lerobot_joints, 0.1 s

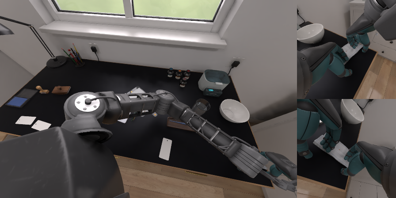R joints 83 24 -91 63 88 -56 -20, 685 -105 20, 1 -22 -98, 55 81 -18, 34, tips 15 22 124, 21 70 125, 4 71 125, -13 72 121. L joints 61 13 -69 89 30 -83 104, 597 -66 26, 7 -43 -90, -87 -46 15, 34, tips 15 -22 124, 21 -72 125, 4 -72 125, -12 -71 122. Torso joints 182. Base. Camera 182 66 583, 17 52 -84, 95 -30 0
{"right_j1.pos": 83.4, "right_j2.pos": 24.0, "right_j3.pos": -91.1, "right_j4.pos": 63.1, "right_j5.pos": 88.0, "right_j6.pos": -56.3, "right_j7.pos": -20.1, "right_grip.pos": 35, "right_thumb_x.pos": 15.2, "right_thumb_y.pos": 22.1, "right_thumb_z.pos": 124.3, "right_index_x.pos": 21.3, "right_index_y.pos": 70.1, "right_index_z.pos": 125.4, "right_middle_x.pos": 4.1, "right_middle_y.pos": 71.3, "right_middle_z.pos": 125.3, "right_ring_x.pos": -12.7, "right_ring_y.pos": 71.9, "right_ring_z.pos": 121.5, "left_j1.pos": 60.8, "left_j2.pos": 12.9, "left_j3.pos": -69.3, "left_j4.pos": 88.7, "left_j5.pos": 29.6, "left_j6.pos": -83.1, "left_j7.pos": 104.1, "left_grip.pos": 36, "left_thumb_x.pos": 14.9, "left_thumb_y.pos": -22.2, "left_thumb_z.pos": 124.4, "left_index_x.pos": 21.1, "left_index_y.pos": -71.7, "left_index_z.pos": 125.1, "left_middle_x.pos": 3.8, "left_middle_y.pos": -71.6, "left_middle_z.pos": 124.9, "left_ring_x.pos": -12.0, "left_ring_y.pos": -71.4, "left_ring_z.pos": 121.6, "t1.pos": 181.8, "forward.pos": 0.0, "left.pos": 0.0, "turn_left.pos": 0.0}

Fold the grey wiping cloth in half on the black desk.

{"right_j1.pos": 83.3, "right_j2.pos": 20.6, "right_j3.pos": -90.8, "right_j4.pos": 59.6, "right_j5.pos": 87.8, "right_j6.pos": -56.5, "right_j7.pos": -20.3, "right_grip.pos": 36, "right_thumb_x.pos": 15.4, "right_thumb_y.pos": 21.4, "right_thumb_z.pos": 124.8, "right_index_x.pos": 20.4, "right_index_y.pos": 73.3, "right_index_z.pos": 126.0, "right_middle_x.pos": 4.0, "right_middle_y.pos": 71.5, "right_middle_z.pos": 125.7, "right_ring_x.pos": -12.7, "right_ring_y.pos": 72.1, "right_ring_z.pos": 121.5, "left_j1.pos": 60.3, "left_j2.pos": 14.7, "left_j3.pos": -68.6, "left_j4.pos": 89.6, "left_j5.pos": 30.1, "left_j6.pos": -82.5, "left_j7.pos": 103.2, "left_grip.pos": 36, "left_thumb_x.pos": 14.8, "left_thumb_y.pos": -21.6, "left_thumb_z.pos": 124.5, "left_index_x.pos": 21.1, "left_index_y.pos": -71.7, "left_index_z.pos": 125.1, "left_middle_x.pos": 3.8, "left_middle_y.pos": -71.6, "left_middle_z.pos": 124.9, "left_ring_x.pos": -13.0, "left_ring_y.pos": -75.4, "left_ring_z.pos": 121.6, "t1.pos": 181.6, "forward.pos": -0.1, "left.pos": 0.0, "turn_left.pos": 0.0}
